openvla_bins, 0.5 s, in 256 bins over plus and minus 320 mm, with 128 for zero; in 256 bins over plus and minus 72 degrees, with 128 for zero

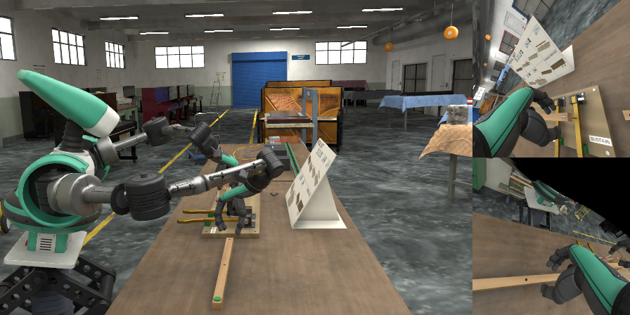R -17 196 1182, -6 99 13, -82 -12 55, 36, tips 15 21 125, 24 73 125, 6 73 125, -10 40 66, -21 39 60. L -34 95 1447, -10 89 44, -89 12 -44, 31, tips 14 -23 124, 23 -70 125, 6 -70 125, -10 -40 66, -21 -39 59. Base. Camera 1376, -2 -98 -18

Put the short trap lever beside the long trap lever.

122 146 123 133 86 114 95 128 128 128 128 128 128 128 128 128 128 128 128 128 128 128 128 128 128 128 128 128 82 128 128 128 128 128 128 128 128 128 128 128 128 128 128 128 128 128 128
